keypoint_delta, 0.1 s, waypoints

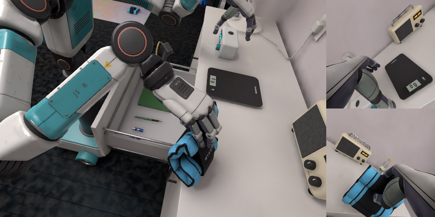R 116 342 214, 31 93 -20, 78 -37 -51, 33, tips 16 28 122, 21 77 123, 4 76 123, -13 90 121, -27 78 107. L 279 320 597, 0 100 0, -98 0 20, 93, tips 15 10 122, 21 -103 119, 4 -105 123, -13 -106 119, -28 -101 98. Camera 738, 9 79 61, 99 -11 0

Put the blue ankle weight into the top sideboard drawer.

R499497500513494493489505508t503531485i499485498m500493498r500500500l500500500 L500499501499501499499501499
